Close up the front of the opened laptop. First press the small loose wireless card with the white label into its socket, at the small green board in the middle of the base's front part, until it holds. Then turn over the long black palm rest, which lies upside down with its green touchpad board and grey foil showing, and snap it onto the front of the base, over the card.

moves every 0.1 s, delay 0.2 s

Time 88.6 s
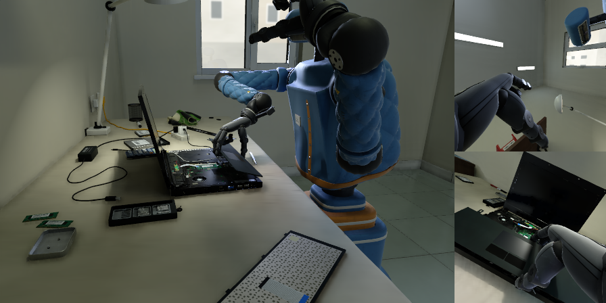C517 R505577496489595470406481472073t517501624i528596626m506584624r486543557e501523588 L520480400425503566462580453070t516512622i529396624m506456575r487459566e572547402

R501502501
hold
R500500501t501510501i500495501m500497500
Rt500503500i500498500m500499500
R499499501t500499500i500501500m500501500
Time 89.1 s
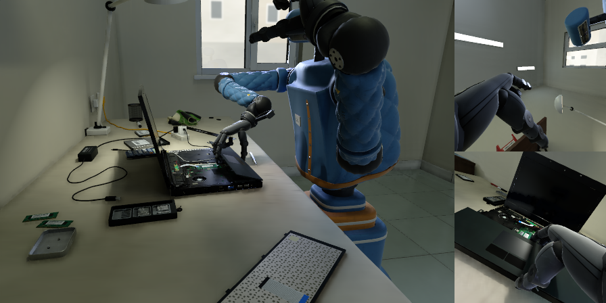C517 R505580496490595470406481472073t517501624i528596626m506584624r486543557e501525587 L520479400425503566462580453070t516512622i529396624m506456575r487459566e572547402

R498499501t500499500i500502500
R498499501t500501500i500501500
R498499500t500501500m500501500
R498499500t500500501i500502500m500503500
R498499500t500498501i501506499m500512500r500499503
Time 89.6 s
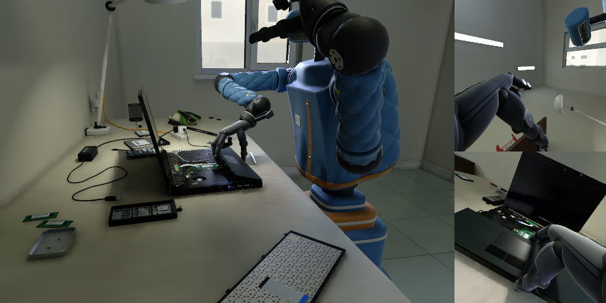C517 R505580496490595470406481472078t517497623i528598626m506585624r486543557e501525588 L520480400425503566462580453070t516512622i529396624m506456575r487459566e572547402

R498499500t500501501i500502500m500513500r500499505
R498499500t500498500i500504499m500518499r500499505
Rt500498500m500509500r500499505
R499498501i500502499m500502500r500499504
Rt500498499i500503499m500500501r500499504
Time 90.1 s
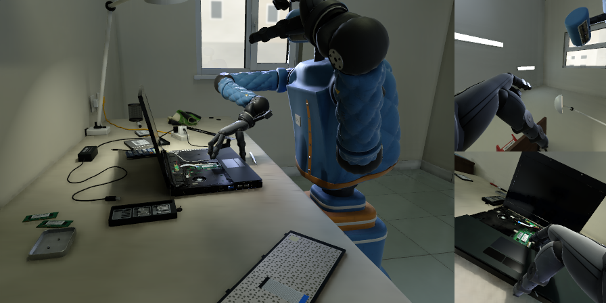C517 R503580496490595470406481472096t517490623i529603625m506603624r487542562e501525588 L520480400425503566462580453070t516512622i529396624m506456575r487459566e572547402

R501499501t500497499m500503500
Rt500497499
Rt500499500
hold
hold
hold
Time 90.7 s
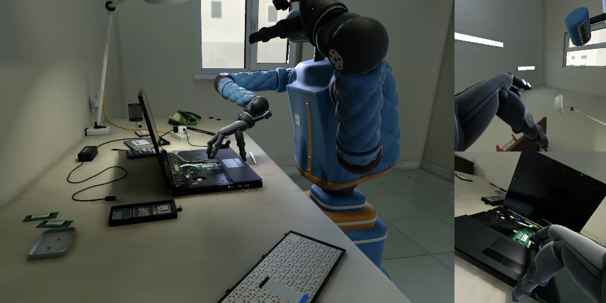C517 R503581496490595470406481472096t517487622i529606623m506607624r487541566e501525588 L520480400425503566462580453070t516512622i529396624m506456575r487459566e572547402

hold
R501498501
R501495501
R501491501t500503501i500498501m500497500
R500485501t500504501m500498500
R500482501501499500500t500508502i500496501m500496501r500500498e500486501
R500486502505496500500t500502501m500495500r500500501
R501492503508493499500t500506500i499493500m500492500r500500501
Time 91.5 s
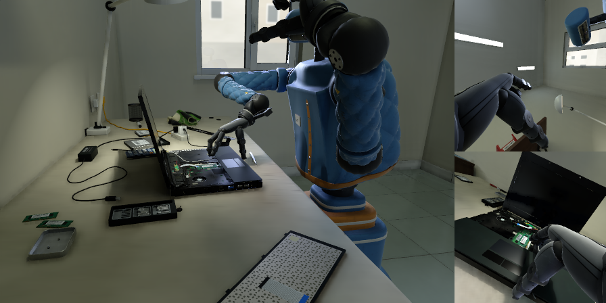C517 R503577496490595470406481472096t517489622i529604624m506605624r487541566e501524588 L520480400425503566462580453070t516512622i529396624m506456575r487459566e572547402

R500496503510490498500t500510500i499488500m500489500
R499497503512489497500t500512500i499489500m500488500
R500498503512489497500t500512500i499489500m500488500
R501499503512489498500t500513500i499488500m500488500
R500499503510491498500t500507500i499490500m500490500
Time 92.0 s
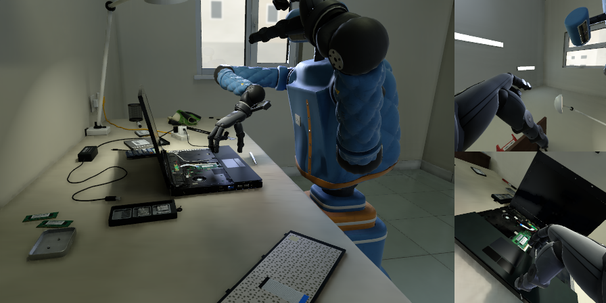C517 R503574497496599484410489457073t517502624i528591625m506592625r487541567e501516589 L520480400425503566462580453070t516512622i529396624m506456575r487459566e572547402

R500499502507493499500t500504500i500495500m500495500
R501499502503496499500t500503500i500498500m500497500e501495499
R501499502t500503500i500499500
Ri500497500m500498500
Ri500499500m500499500
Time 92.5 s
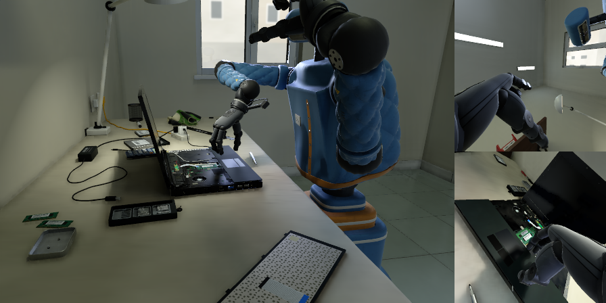C517 R503574499500600500418500443049t517513624i526579625m506579625r487541567e501511588 L520480400425503566462580453070t516512622i529396624m506456575r487459566e572547402

hold
hold
hold
R500499501
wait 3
R501501501t500505500i500495500m500495500
R501504501501500501500
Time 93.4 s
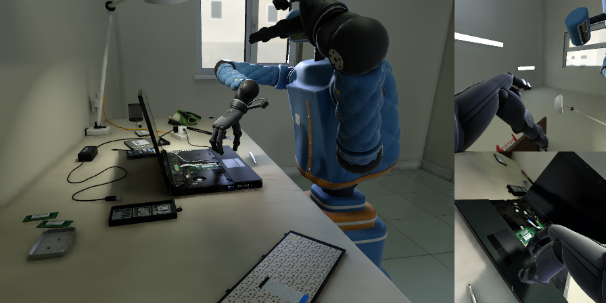C517 R503574499501600499418500443045t517515624i526577625m506577625r487541567e501511588 L520480400425503566462580453070t516512622i529396624m506456575r487459566e572547402

R502507501i499494500m500495500
R502507501t500504500m500496500
R501507501t499500500i500499500m500499500
R501506501t500505499i500497499m500497499r500500499
R501505501t500502500i500499500m500499500r500499500
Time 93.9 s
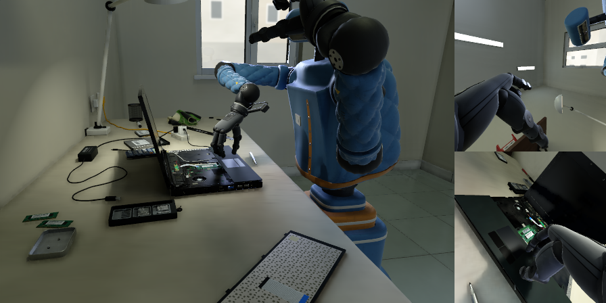C517 R503577499500600500418500443033t517521624i526570625m506571625r487541567e501513587 L520480400425503566462580453070t516512622i529396624m506456575r487459566e572547402

R501504501t500503500i500498500m500499500
R501503501t501506499i500497499m500498499r500500498
R501501501t501508499i500497499m500497499r500500497 L500499501
R501496501t501506499i500498500r500500497
R500490501t500501500i500503501m500502501r500500502
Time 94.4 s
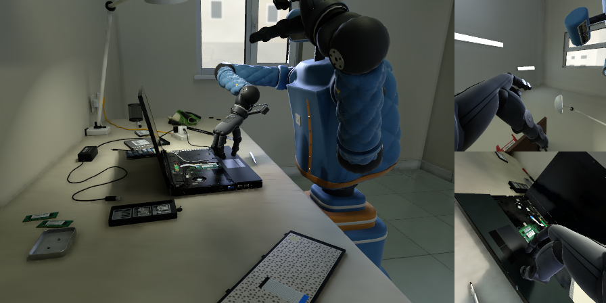C517 R503579499500600500418500443029t516523623i525567624m506568624r487540565e501514587 L520480400425503566462580453070t516512622i529396624m506456575r487459566e572547402

R501499501500500500500t500497501m500503501
L502498502
hold
hold
hold
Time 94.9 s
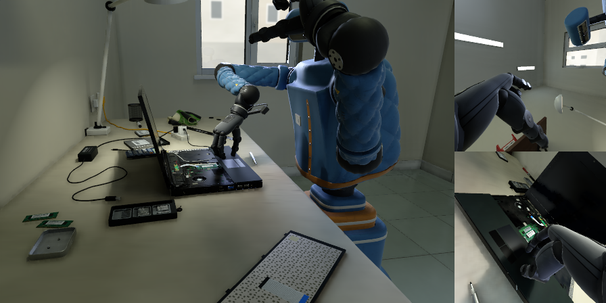C517 R503579499500600501418501443029t517524624i526569625m506570624r487540567e501514587 L520480400425503566462580453070t516512622i529396624m506456575r487459566e572547402

R501492502
R501485503t500498500i500502500m500502500
R500478506t500492500i501508500m500508500
R498474510t500498500i500502500m500502500
R498473515t500495500i500505500m500505500e501483516
R498473517t500498500i500501500m500501500
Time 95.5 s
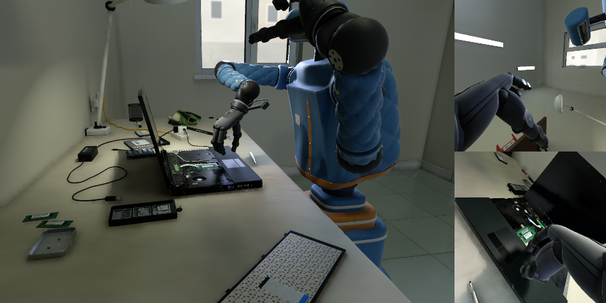C517 R503573500500600500418501443035t517521624i526573625m506573624r487540567e501511589 L520480400425503566462580453070t516512622i529396624m506456575r487459566e572547402

R498473517t500492500i501507500m500507500
R498474517499500500500t500498500i500501500m500501500
R498475517t500494500i501506500m500506500
R498475516t500491500i501510500m500510500
R499480512t500485500i501515500m500515500
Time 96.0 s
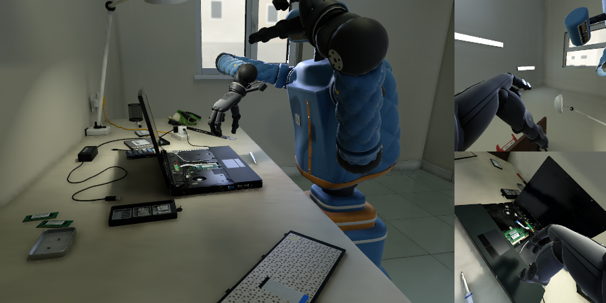C517 R502559508500600500418500443048t517514624i526579625m506579625r487540567e502503599 L520480400425503566462580453070t516512622i529396624m506456575r487459566e572547402

R500487509t500483500i502516500m500516500
R500493505t500483498i501515499m500517500
Rt500488498i501511499m500513500
Rt500493498i501506499
hold
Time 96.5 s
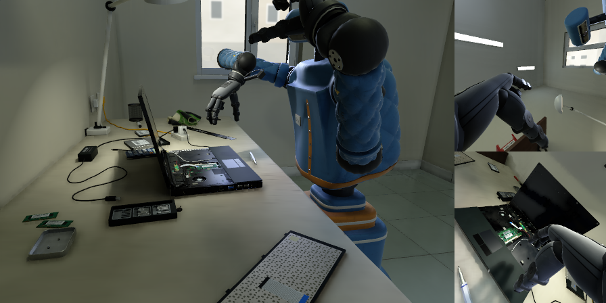C517 R501551513500600499418500443089t517494624i528600625m506600625r487540567e504499605 L520480400425503566462580453070t516512622i529396624m506456575r487459566e572547402

hold
hold
hold
hold
hold
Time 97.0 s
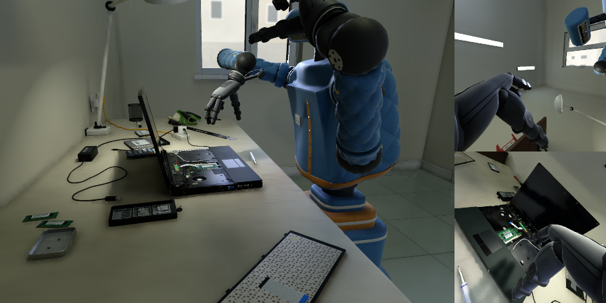C517 R501551513500600500418500443096t517487622i529606624m506607625r487540567e504499605 L520480400425503566462580453070t516512622i529396624m506456575r487459566e572547402

hold
hold
hold
